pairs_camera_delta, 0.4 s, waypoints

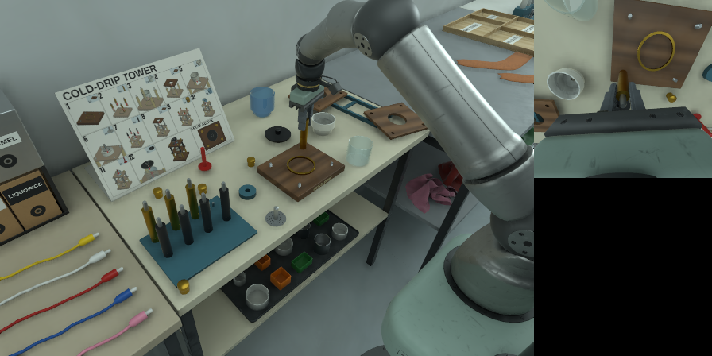R 111 -160 1058, 0 75 67, -59 54 -60, 21. Base. Camera 690, 1 -75 -66

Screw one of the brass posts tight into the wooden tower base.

position x=+0 y=-1 z=+1 rotation rx=+0.5 ry=+0.0 rz=+0.0 grip=+15 | base forward=+0 left=+0 turn_left=+0.0
